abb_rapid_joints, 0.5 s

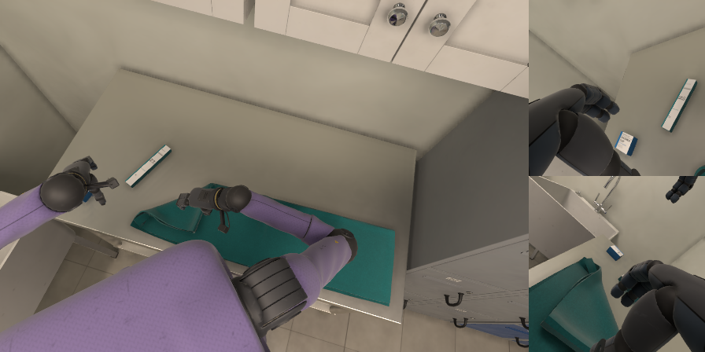R joints -1 50 -22 126 50 -46 -7, 369 -210 95, 16 17 -97, 69 69 24, 56, tips 17 4 106, 26 76 106, 7 76 106. L joints 83 11 -78 101 46 -99 82, 477 -12 277, 0 0 -100, -100 0 0, 83, tips 17 11 104, 26 -92 107, 7 -92 107. Torso joints 488. Camera 20 -188 1034, 34 -26 -91, -48 -87 7
T_ROB_R: MoveAbsJ [-0.9,50.4,-21.6,125.7,50.2,-45.7,-6.7], vmax, fine, tool0;
T_ROB_R: g_MoveTo 56.3;
T_ROB_R: Set_thumb [16.8,4.1,105.6];
T_ROB_R: Set_index [26.3,76.1,106.2];
T_ROB_R: Set_middle [7.2,76.1,106.2];
T_ROB_L: MoveAbsJ [82.6,11.2,-77.8,101.2,45.8,-98.6,81.6], vmax, fine, tool0;
T_ROB_L: g_MoveTo 82.6;
T_ROB_L: Set_thumb [16.8,10.8,104.2];
T_ROB_L: Set_index [26.3,-91.8,106.6];
T_ROB_L: Set_middle [7.2,-91.8,106.5];
Set_torso [488.4];

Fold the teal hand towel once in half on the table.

T_ROB_R: MoveAbsJ [-1.0,49.1,-22.8,125.2,48.0,-46.4,-6.4], vmax, fine, tool0;
T_ROB_R: g_MoveTo 46.5;
T_ROB_R: Set_thumb [16.8,9.1,105.6];
T_ROB_R: Set_index [26.3,71.1,106.3];
T_ROB_R: Set_middle [7.2,71.1,106.3];
T_ROB_L: MoveAbsJ [82.6,11.2,-77.8,101.3,45.8,-98.6,81.6], vmax, fine, tool0;
